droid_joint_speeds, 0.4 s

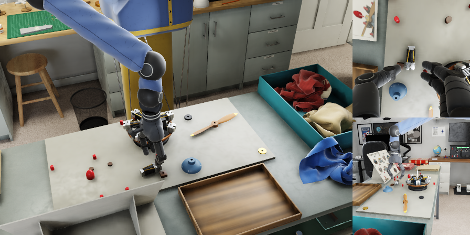R joints 104 31 -123 84 -66 15 -45, 879 -263 87, -1 0 -100, -99 -12 1, 50, tips 0 -37 176, 15 36 178, -15 35 178. Torso joints 730. Base. Camera 1808 -508 1014, -74 26 -62, 35 94 -1

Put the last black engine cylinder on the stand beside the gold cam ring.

[-0.03, -0.01, -0.01, -0.04, 0.02, 0.00, -0.02, 0.67, 0.000, 0.000, 0.000, 0.000, 0.000, 0.000, 0.000, 0.000, 0.000, -0.001, 0.000, 0.000, 0.000]
